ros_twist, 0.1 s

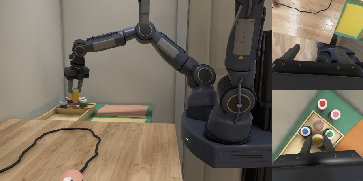R 666 -313 119, 19 -29 -94, -83 -56 1, 37. L 368 253 416, 0 0 -100, 0 -100 0, 110. Base. Camera 434 1077 362, -5 -98 -17, -100 5 0

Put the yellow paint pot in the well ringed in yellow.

right_twist: {linear: {x: 0.005, y: 0.016, z: -0.097}, angular: {x: 0.00, y: 0.00, z: 0.00}}
right_gripper: {position: 0.031}
left_twist: {linear: {x: 0.000, y: 0.000, z: 0.000}, angular: {x: 0.00, y: 0.00, z: 0.00}}
left_gripper: {position: 0.110}
cmd_vel: {linear: {x: 0.000, y: 0.000}, angular: {z: 0.00}}
